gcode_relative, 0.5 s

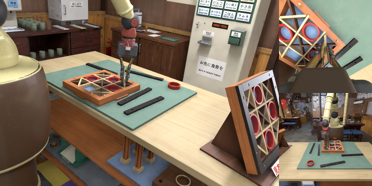R 557 -148 76, -2 3 -100, 71 -70 -4, 7. Base. Camera -249 -889 507, 71 56 -42, 65 -76 8

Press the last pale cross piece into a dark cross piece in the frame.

G91 G1 X0.3 Y0.6 Z-4.9 A0.0 B0.0 C0.0 S0.5
